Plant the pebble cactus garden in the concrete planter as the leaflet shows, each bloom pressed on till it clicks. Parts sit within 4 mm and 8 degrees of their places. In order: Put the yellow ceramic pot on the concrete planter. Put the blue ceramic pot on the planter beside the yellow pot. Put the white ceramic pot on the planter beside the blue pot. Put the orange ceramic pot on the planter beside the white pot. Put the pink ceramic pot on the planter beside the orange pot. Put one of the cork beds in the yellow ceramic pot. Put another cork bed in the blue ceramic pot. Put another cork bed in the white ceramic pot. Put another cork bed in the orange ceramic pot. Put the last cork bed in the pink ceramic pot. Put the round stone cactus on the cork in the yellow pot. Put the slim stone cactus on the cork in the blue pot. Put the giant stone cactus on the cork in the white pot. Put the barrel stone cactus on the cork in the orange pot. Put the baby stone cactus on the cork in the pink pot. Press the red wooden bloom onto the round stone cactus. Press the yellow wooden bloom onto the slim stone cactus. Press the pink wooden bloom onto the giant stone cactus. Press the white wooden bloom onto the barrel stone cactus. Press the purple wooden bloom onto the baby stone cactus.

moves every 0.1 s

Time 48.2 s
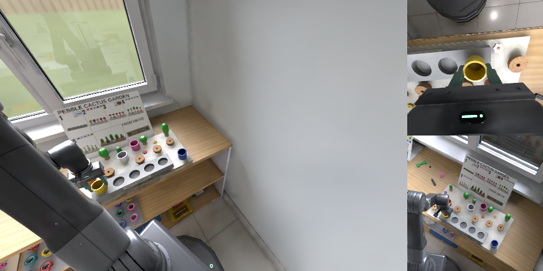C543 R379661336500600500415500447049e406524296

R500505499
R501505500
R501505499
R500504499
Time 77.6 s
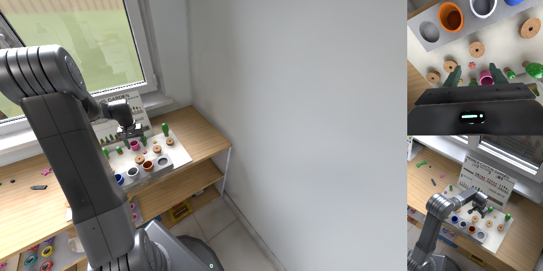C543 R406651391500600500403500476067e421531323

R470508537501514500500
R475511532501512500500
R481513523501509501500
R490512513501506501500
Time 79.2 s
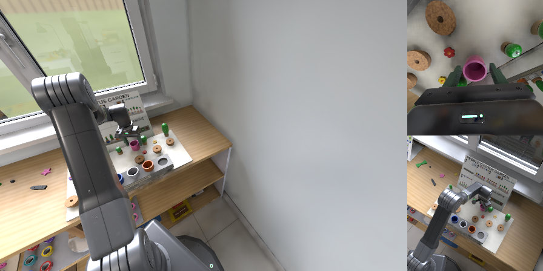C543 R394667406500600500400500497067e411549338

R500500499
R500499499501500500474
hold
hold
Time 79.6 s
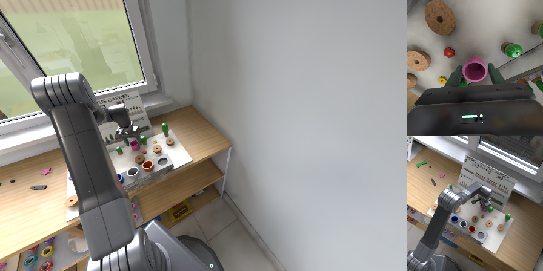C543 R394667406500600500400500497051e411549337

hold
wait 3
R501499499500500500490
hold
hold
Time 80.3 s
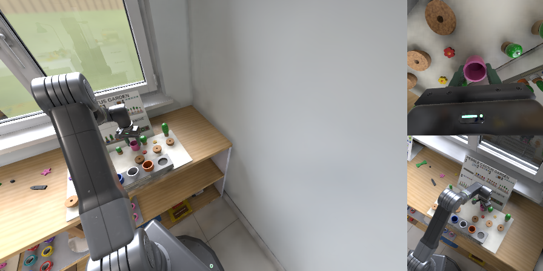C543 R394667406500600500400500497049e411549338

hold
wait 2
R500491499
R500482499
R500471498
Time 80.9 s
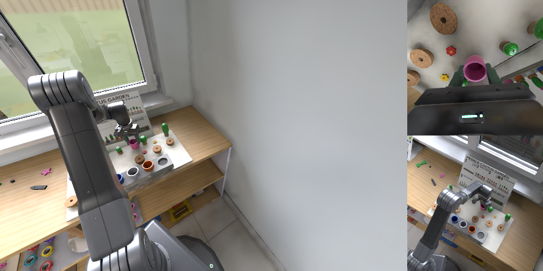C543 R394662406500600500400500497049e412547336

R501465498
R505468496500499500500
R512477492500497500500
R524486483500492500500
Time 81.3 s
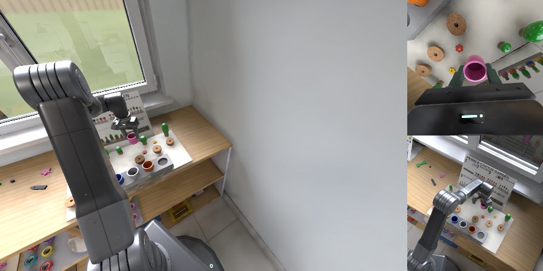C543 R398651404500600501400500493049e416540330

R535491475500489500500
R542495471500487500500
R544499471500487500500
R544502471500487500500
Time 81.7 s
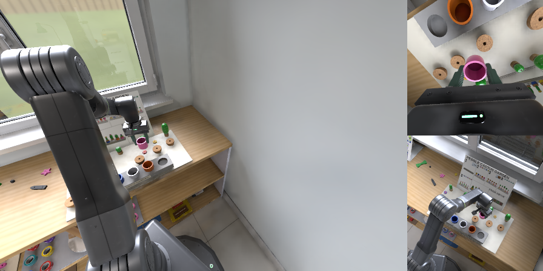C543 R416649392499600501404499474049e425531323

R544503470500486499500
R544505470500486499500
R542507471500487499500
R536511475500489500500
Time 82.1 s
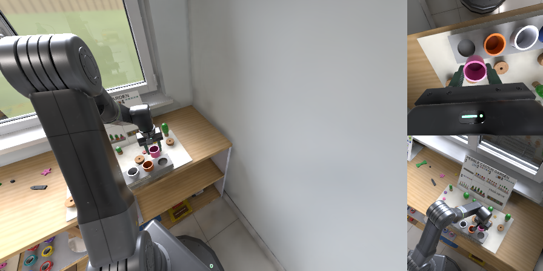C543 R433652381500600501410500456049e434525318

R529513480500491500500
R518512488500494499500
R508510494500496499500
R502505497
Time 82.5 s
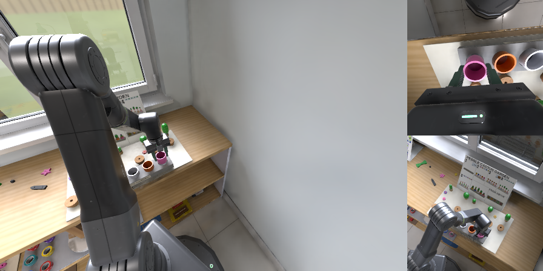C543 R442658375500600500415500447049e437525319

hold
hold
R500501499
R500503500
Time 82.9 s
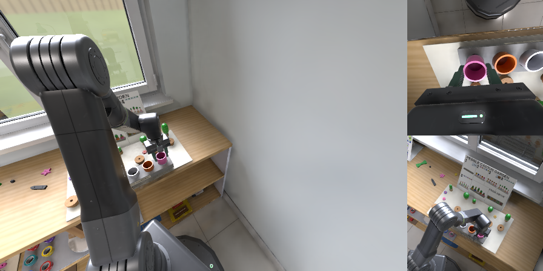C543 R442658375500600500415500447049e437525319

R500504499
R499504499
R499504499
R500505499
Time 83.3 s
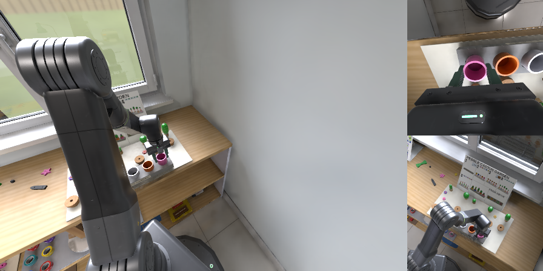C543 R441660375500600500415500447049e437527321

R500505499
R500505499
R500505499
R500505499
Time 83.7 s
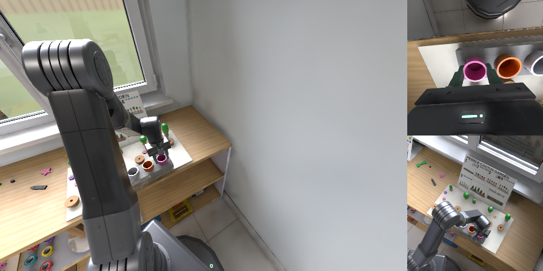C543 R441663375500600500415500447049e436528323

R500504499
hold
hold
R500500499500500500515
R500500499500500500512
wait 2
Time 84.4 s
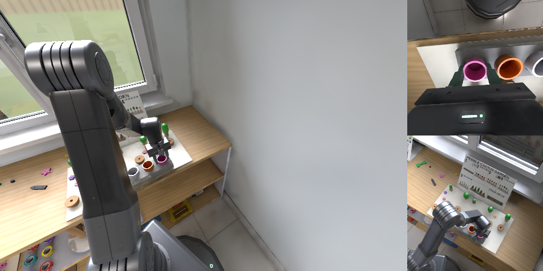C543 R441664375500600500415500447050e436528324

hold
hold
R500497499
R500489499
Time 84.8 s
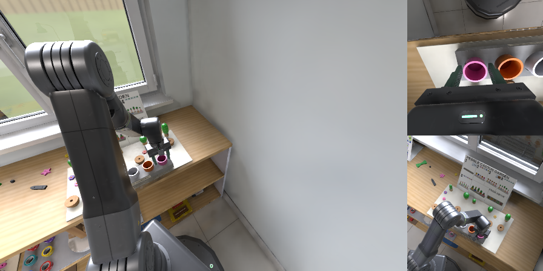C543 R441664375500600500415500447061e436528323

R499480500
R498473502
R495473507
R489482520
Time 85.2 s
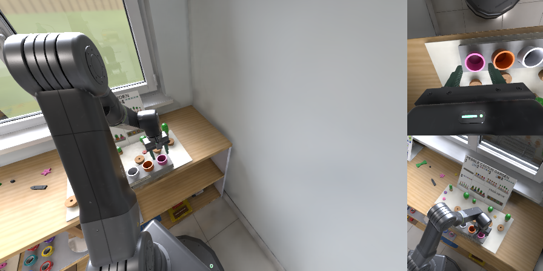C543 R440654377500600500415500447061e437524317

R482493533
R477505541
R476514542500500500505
R480522534
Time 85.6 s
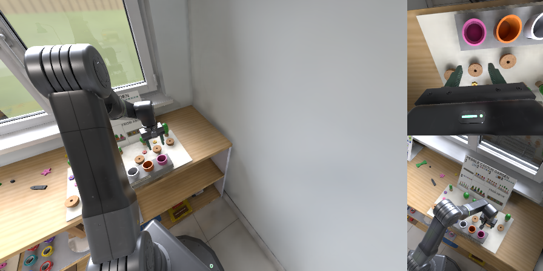C543 R431655394500600500415500447061e432532327

R487524523
R494520511
R498513503
R499506500
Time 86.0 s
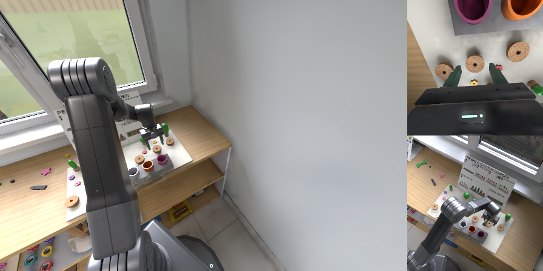C543 R428664400500600500415500447066e429539335

R500501499
hold
hold
R500506499
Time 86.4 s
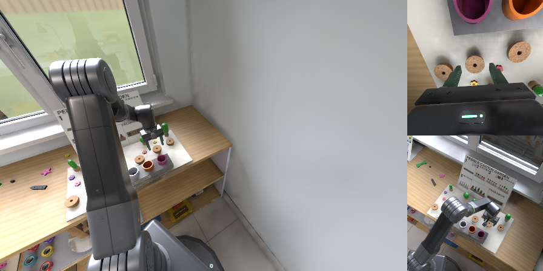C543 R428664401500600500415500447066e429539336

R500512499
R500513499
R500509499
R500504499
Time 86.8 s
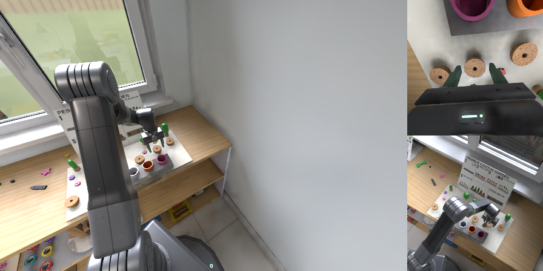C543 R428669401500600500415500447066e428542338

hold
hold
R501499499500500500476
hold
R500499499
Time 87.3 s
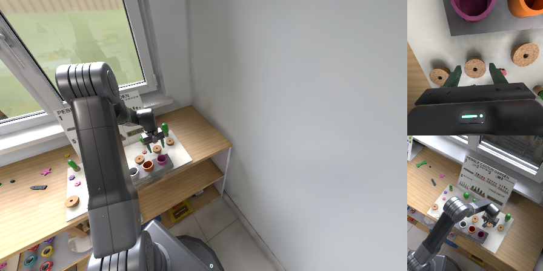C543 R428670401500600500415500447066e428542338

hold
hold
hold
hold
R500499499500500500490
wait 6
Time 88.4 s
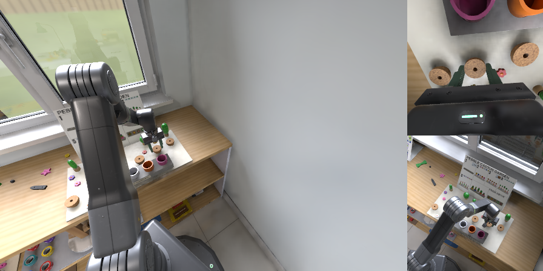C543 R428670401500600500415500447050e428542338

R500492498
R499483496
R494475490
R488471483
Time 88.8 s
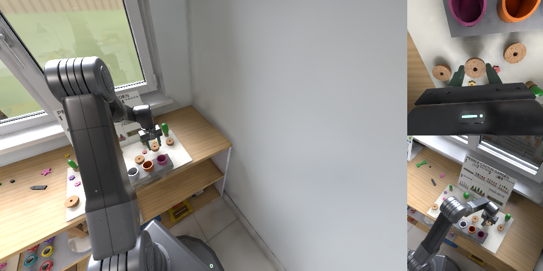C543 R426664399500600500415500447050e428538334

R481472475
R476477467
R472482461
R471486459
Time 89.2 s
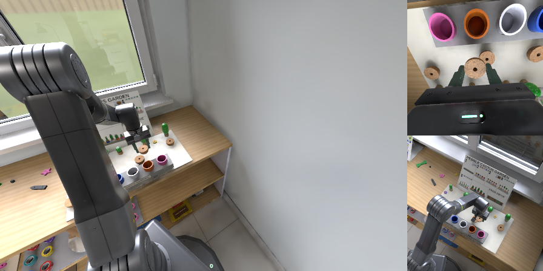C543 R416654386500600500415500447050e425529321

R470490458
R469493458
R469494457
R469495457
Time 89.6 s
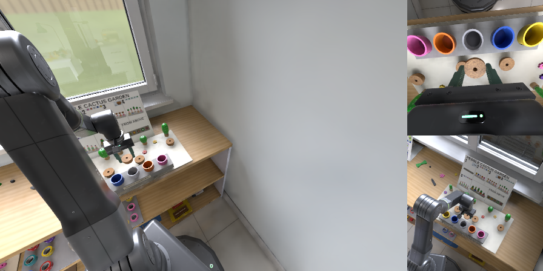C543 R401650365500600500415500447050e421523308

R469496458
R469497458
R469498458
R470500459
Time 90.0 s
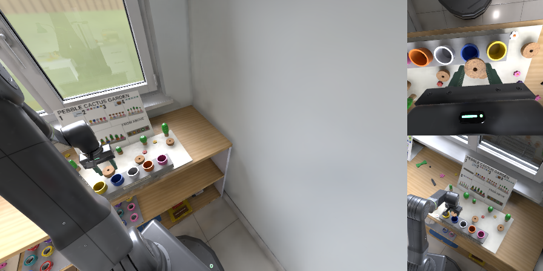C543 R389649349500600500415501447050e417520297

R473503463
R478507470
R487509482
R494509492
